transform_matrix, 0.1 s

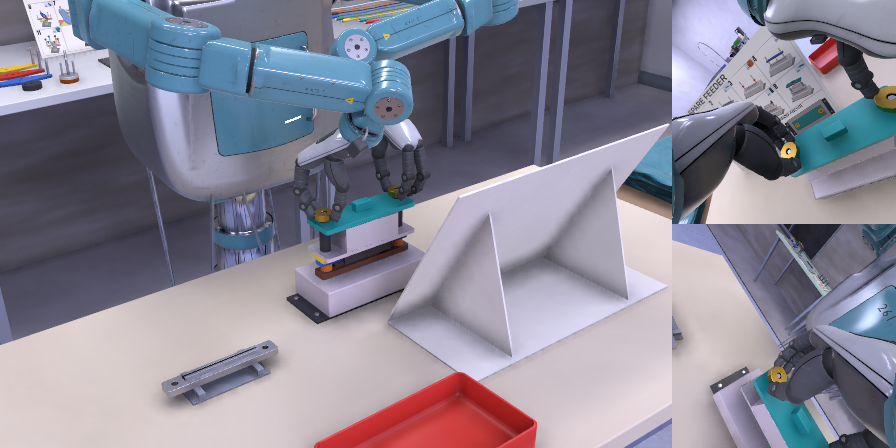R 416 -74 162, 0 0 -100, -92 -39 0, 22, tips 14 26 124, 24 64 125, 6 64 125. L 418 67 162, 0 0 -100, -98 -21 0, 22, tips 16 -26 124, 25 -63 125, 6 -64 125. Base. Camera 1396 -706 713, -75 50 -44, 57 82 -3
right matrix: 0.391 -0.920 -0.001 0.416 -0.920 -0.391 0.002 -0.074 -0.003 0.000 -1.000 0.162; gripper: 0.022; thumb: 0.014 0.026 0.124; index: 0.024 0.064 0.125; middle: 0.006 0.064 0.125
left matrix: 0.211 -0.978 0.002 0.418 -0.978 -0.211 -0.003 0.067 0.003 -0.001 -1.000 0.162; gripper: 0.022; thumb: 0.016 -0.026 0.124; index: 0.025 -0.063 0.125; middle: 0.006 -0.064 0.125
base: 0.000 0.000 0.000

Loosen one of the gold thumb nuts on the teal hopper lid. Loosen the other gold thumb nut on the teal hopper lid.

right matrix: 0.391 -0.921 0.001 0.416 -0.921 -0.391 0.002 -0.074 -0.001 -0.002 -1.000 0.162; gripper: 0.008; thumb: 0.014 0.030 0.123; index: 0.024 0.063 0.125; middle: 0.006 0.063 0.125
left matrix: 0.207 -0.978 -0.001 0.418 -0.978 -0.207 0.006 0.069 -0.006 -0.001 -1.000 0.161; gripper: 0.008; thumb: 0.016 -0.030 0.123; index: 0.024 -0.062 0.125; middle: 0.006 -0.063 0.124
